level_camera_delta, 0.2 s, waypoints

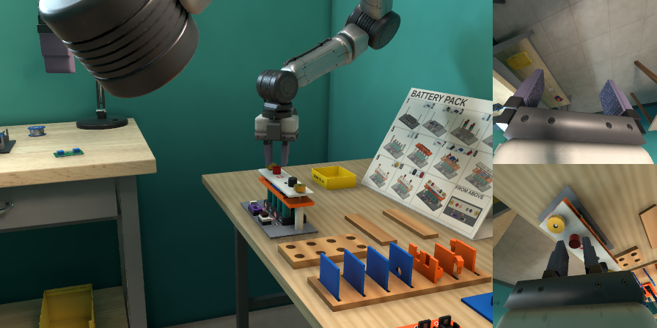R 68 308 1158, 0 100 0, 97 0 -23, 26. L -229 45 714, 0 100 0, -23 0 -97, 94. Base. Camera 439, 0 26 96, 100 1 0

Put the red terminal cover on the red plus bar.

R500455501500500500538 L500500500
